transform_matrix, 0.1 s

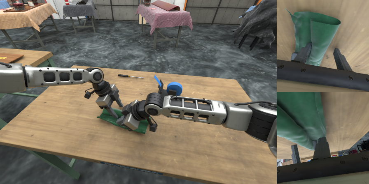R 410 99 880, 14 66 -74, -98 21 0, 0. L 481 121 868, -7 -36 -93, 98 -20 0, 62. Base. Camera 123 4 1326, 73 3 -68, 5 -100 0
right matrix: -0.154 -0.979 0.136 0.410 -0.727 0.205 0.656 0.099 -0.670 0.002 -0.743 0.880; gripper: 0.000
left matrix: 0.188 0.979 -0.073 0.481 0.909 -0.202 -0.364 0.121 -0.371 0.002 -0.928 0.868; gripper: 0.062
base: 0.000 0.000 0.000

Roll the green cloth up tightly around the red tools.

right matrix: -0.154 -0.979 0.137 0.411 -0.727 0.206 0.655 0.111 -0.669 0.001 -0.743 0.881
left matrix: 0.179 0.979 -0.093 0.481 0.877 -0.202 -0.437 0.128 -0.447 -0.004 -0.895 0.869
